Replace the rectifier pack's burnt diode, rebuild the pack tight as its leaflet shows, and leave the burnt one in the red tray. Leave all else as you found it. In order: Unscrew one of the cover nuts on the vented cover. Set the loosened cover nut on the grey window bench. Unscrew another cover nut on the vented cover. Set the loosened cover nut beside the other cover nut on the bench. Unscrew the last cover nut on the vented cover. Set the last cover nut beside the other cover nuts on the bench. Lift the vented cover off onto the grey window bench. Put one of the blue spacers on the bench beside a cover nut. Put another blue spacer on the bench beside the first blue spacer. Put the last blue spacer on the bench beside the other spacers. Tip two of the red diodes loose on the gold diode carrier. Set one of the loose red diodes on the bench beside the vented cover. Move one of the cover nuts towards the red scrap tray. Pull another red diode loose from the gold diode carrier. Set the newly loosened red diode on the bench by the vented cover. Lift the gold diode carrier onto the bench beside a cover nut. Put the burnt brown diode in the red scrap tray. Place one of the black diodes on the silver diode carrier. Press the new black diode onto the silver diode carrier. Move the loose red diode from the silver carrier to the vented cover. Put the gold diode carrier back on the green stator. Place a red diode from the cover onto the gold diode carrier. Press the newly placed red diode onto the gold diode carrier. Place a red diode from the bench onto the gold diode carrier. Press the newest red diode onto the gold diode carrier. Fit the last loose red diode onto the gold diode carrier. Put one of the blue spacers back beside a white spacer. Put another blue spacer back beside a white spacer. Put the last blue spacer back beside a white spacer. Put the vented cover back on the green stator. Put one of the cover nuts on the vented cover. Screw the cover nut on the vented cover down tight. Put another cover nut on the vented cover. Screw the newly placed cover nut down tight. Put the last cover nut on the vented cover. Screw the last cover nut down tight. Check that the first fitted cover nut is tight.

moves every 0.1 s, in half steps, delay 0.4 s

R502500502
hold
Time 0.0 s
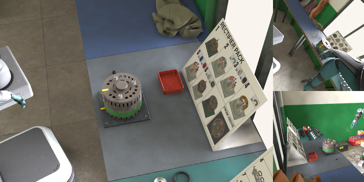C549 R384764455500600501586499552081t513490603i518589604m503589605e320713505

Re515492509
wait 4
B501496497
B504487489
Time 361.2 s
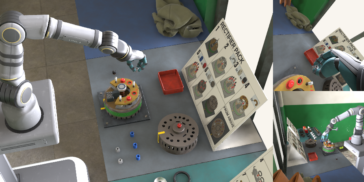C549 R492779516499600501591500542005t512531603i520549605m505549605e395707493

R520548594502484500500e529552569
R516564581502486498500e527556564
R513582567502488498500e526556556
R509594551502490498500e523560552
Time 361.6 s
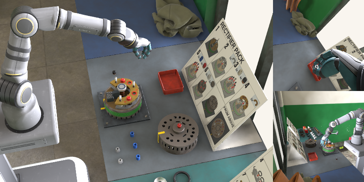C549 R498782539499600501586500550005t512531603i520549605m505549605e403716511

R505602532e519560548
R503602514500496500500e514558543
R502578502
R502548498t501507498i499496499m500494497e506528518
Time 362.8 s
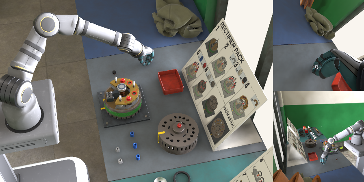C549 R501815557499600501580500560005t512530604i520549605m505547605e410736529

hold
hold
R500498496
hold
hold
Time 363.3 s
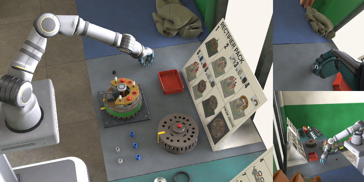C549 R501816557499600501580500560005t513530604i520549605m505547605e410737529

R502498498
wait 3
R500500498t500505498i499497499m500497499
Rt500502500i500499500m500499500
Rt500499500i500501500m500501500
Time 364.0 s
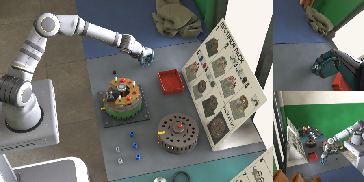C549 R501816557499600501580500560005t513530604i520549605m505547605e410736529

Rt500499500i500501500m500501500
Rt500498500i500502500m500502500
Rt500498500i500503500m500503500
Rt500494500i500506500m500508500
Rt500493500i500507500m500508500
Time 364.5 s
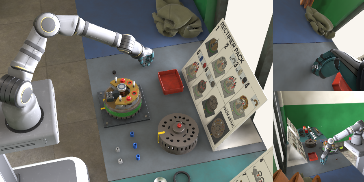C549 R501816557499600501580500560008t513529604i520550605m504548605e410736529

Ri500505500m501506500
Ri500502500
hold
hold
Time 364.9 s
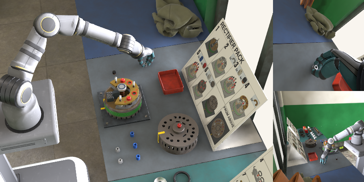C549 R501816557499600501580500560019t512524604i520556605m505555605e410736529

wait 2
R502494498
R502488498
R502478498
R500474500
R500472500
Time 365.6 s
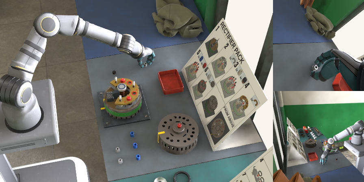C549 R501816557499600501580500560024t512521604i520558605m505558605e410736529

R500474498
R502482498
hold
hold
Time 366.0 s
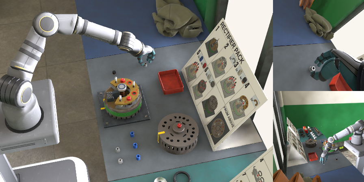C549 R501812557499600501580500560024t512521604i520558605m505558605e410735529

hold
R499482494502498502500t500499500m500501500
R499462488506496503500t500498500i500502500m500502500
R498436476509494505500
R499420466513492509500t500497500i500502500m500502500
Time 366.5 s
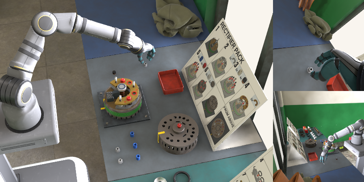C549 R501809557499600501580500560024t512521604i520558605m505558605e409734528

R497416454515488513500
R498420444518486514500i500502500m500502500
R497428432518484516500
R496434424518484518500t501498501m500502500
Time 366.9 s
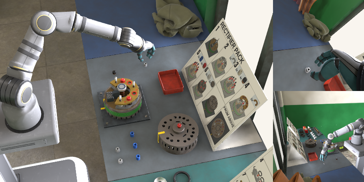C549 R501802555497600505578499562028t512519604i520560605m505559605e409729524

R496444418518482520500
R495452414518482520500i500501500e542502462
R495460410518482520500
R495468408518482520500t500499500i500502500m500501500e553522468
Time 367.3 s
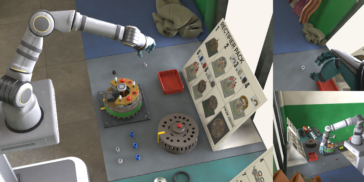C549 R500789546489598514573499568031t512518604i520561605m506561605e411725518

R493478412516482520500
R492492418514482521500m500501500
R489504429514484519500
R488516437512486517500m500501500
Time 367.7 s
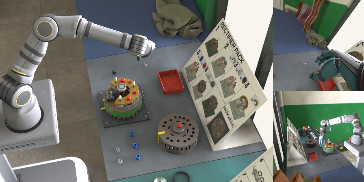C549 R498779531475594523565499576034t513516605i520562605m506563605e418724510

R487526447510486515500
R487534455507488513500t500499500e535536484
R488534465505490512500
R492528477505494508500e521532504
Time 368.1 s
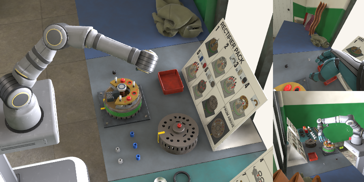C549 R496777516461588528557499582036t513515605i520564605m506564605e427728503

R495516488502496504500
hold
R500500498
hold
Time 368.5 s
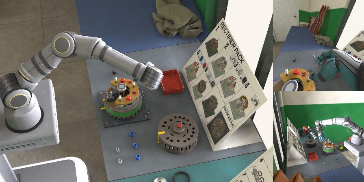C549 R493782508451582529550499587037t513515605i520564605m506564605e433734500

hold
R498504500
R494510503
R490518503
R486522505
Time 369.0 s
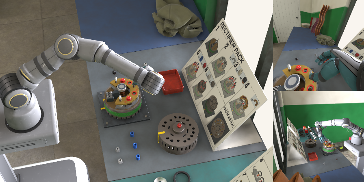C549 R493784506449581529549499587037t513514605i520564605m506564605e435736500

R486522505
R486522505
R488520505
R488520505
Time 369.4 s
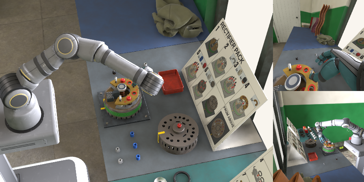C549 R492786507449581529549499587037t513514605i520564605m506564605e434736501

R491516507
R492512505
hold
hold
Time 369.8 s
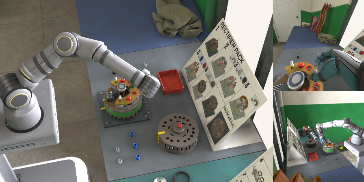C549 R489790508449581529549499587037t513514605i520564605m506564605e433736503

hold
R498502500
R498504500
R496506502
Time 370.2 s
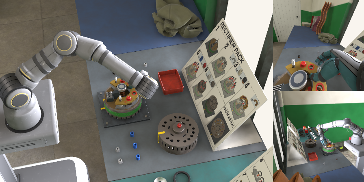C549 R488793509449581529549499587037t513514605i520564605m506564605e433736505

R494508503
R494510503t499500499
R494508503t499501499
R496506502
R496504502
